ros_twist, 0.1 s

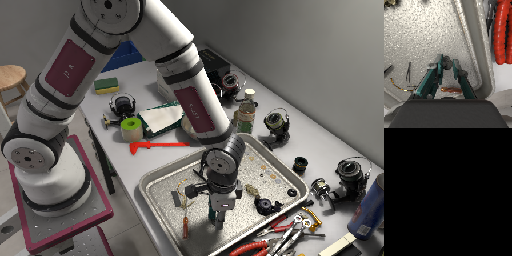R 651 -277 21, -1 0 -100, -43 -90 0, 20. Camera 366 -617 722, 39 64 -66, 85 -52 0

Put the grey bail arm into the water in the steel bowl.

twist: {linear: {x: 0.001, y: 0.001, z: 0.110}, angular: {x: 0.00, y: 0.00, z: 0.00}}
gripper: {position: 0.009}
